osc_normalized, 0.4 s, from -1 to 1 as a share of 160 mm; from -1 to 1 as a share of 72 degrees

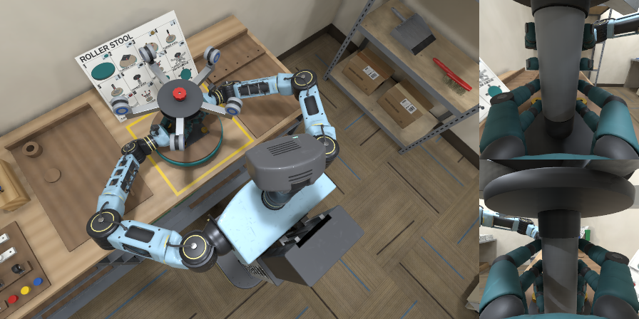R 510 -4 987, 0 97 24, 100 0 -1, 45, tips 18 -29 130, 19 32 131, -19 32 131, -19 -29 131. L 511 3 921, 0 -100 -1, -100 0 1, 45, tips 18 30 130, 19 -31 131, -19 -31 131, -19 30 131. Base. Camera 36 217 1861, 22 -29 -93, -63 -77 9

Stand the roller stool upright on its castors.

[-0.012, 0.003, 0.037, 0.001, -0.072, 0.001, 0.47, 0.000, 0.000, 0.000, 0.000, 0.000, 0.000, 0.000, 0.000, 0.000, 0.000, 0.000, 0.000, 0.028, 0.001, 0.037, -0.002, -0.076, -0.001, 0.47, 0.000, 0.000, 0.000, 0.000, 0.000, 0.000, 0.000, 0.000, 0.000, 0.000, 0.000, 0.000, 0.000, 0.000, 0.000]
